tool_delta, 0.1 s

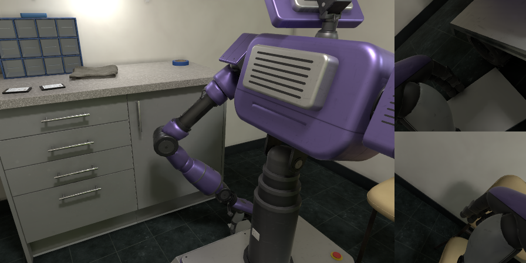R 846 483 1242, 0 100 0, 89 0 46, 168, tips 26 -19 216, 37 182 218, 7 183 219, -22 184 213, -49 181 180. L 292 1205 1323, 1 100 0, -96 1 -28, 130, tips 26 -2 218, 42 -157 220, 11 -159 219, -18 -72 105, -38 -71 95. Camera 1231, 0 39 92, 100 0 0

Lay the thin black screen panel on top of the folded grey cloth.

Rt500500500m500500500l500500500 L495490500500500494484t500494501i500504500m500501500r500500500l501500500
